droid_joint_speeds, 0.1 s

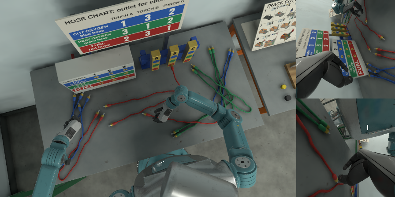R joints 45 23 -51 98 89 -79 -106, 387 5 63, 25 49 -83, -86 51 4, 10, tips 15 29 124, 15 65 125, 6 44 74. L joints 54 102 -48 126 90 -34 -45, 445 403 254, 56 30 -77, -47 88 0, 9, tips 15 -30 124, 15 -64 125, 6 -44 74. Torso joints 348. Base. Camera 264 85 1274, 18 -5 -98, -26 -96 0

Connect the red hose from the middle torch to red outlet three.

[0.01, -0.02, 0.00, -0.07, 0.04, -0.03, -0.06, 0.90, 0.000, 0.000, 0.000, 0.000, 0.000, 0.000, 0.000, 0.000, 0.000, 0.00, -0.01, 0.00, 0.00, 0.00, 0.00, 0.00, 0.90, 0.000, 0.000, 0.000, 0.000, 0.000, 0.000, 0.000, 0.000, 0.000, 0.000, 0.000, 0.000, 0.00]
